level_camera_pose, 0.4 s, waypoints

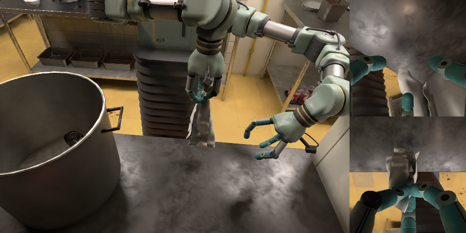R 86 390 480, 0 100 0, -82 0 57, 1, tips 0 -6 147, 7 6 147, -8 7 147. L 275 534 427, -54 84 5, -9 0 -100, 66, tips 0 41 146, 36 -20 146, -35 -20 146. Camera 693, 2 70 72, 100 -3 0
R521598370500600500418500557001t500500500i500500500m500500500 L569634357446584505491500400066t500500500i500500500m500500500

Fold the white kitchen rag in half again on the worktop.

R521598370500600500418500557044t500532476i464478465m535477466 Lt500499500
